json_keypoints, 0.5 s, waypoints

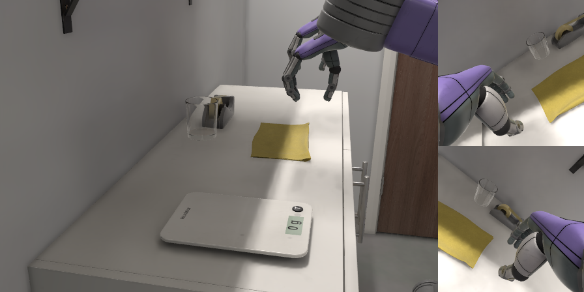R 464 -333 158, 0 0 -100, 100 7 0, 45, tips 15 17 125, 21 77 125, 4 77 125, -13 77 121. L 443 -11 159, 0 0 -100, -100 -6 0, 45, tips 15 -16 124, 21 -77 125, 4 -77 125, -13 -77 121. Camera 405 968 389, 21 -92 -33, -97 -23 0
{"right": {"points": [464.4, -332.9, 278.2, 432.0, -335.3, 158.2, 496.7, -330.9, 158.2], "thumb": [15.1, 17.1, 124.7], "index": [20.8, 76.8, 125.4], "middle": [4.0, 77.0, 125.3], "ring": [-12.7, 77.3, 121.2]}, "left": {"points": [442.1, -11.0, 278.8, 410.0, -12.9, 158.6, 475.3, -9.2, 158.9], "thumb": [14.7, -16.3, 124.4], "index": [21.0, -76.8, 125.2], "middle": [3.8, -76.5, 125.5], "ring": [-12.7, -76.9, 121.5]}}

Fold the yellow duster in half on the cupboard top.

{"done": true}
